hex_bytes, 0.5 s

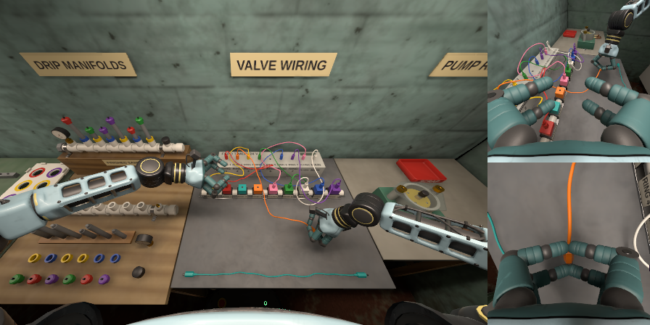R 241 603 206, -35 93 8, 30 3 95, 0, tips 18 -7 107, 19 7 107, -19 4 107, -19 -4 107. L -49 423 318, 93 31 20, 21 -1 -98, 38, tips 19 27 112, 19 -27 111, -19 -27 112, -19 27 112. Base. Head 0 49. Camera 649, 0 75 66, 100 0 0

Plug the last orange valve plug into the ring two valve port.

D0591D65C9B2BA161BFFF8008008008008008008008008008008008008E28169197DFA9A81FA78800800800800800800800800800800800800800800800800800
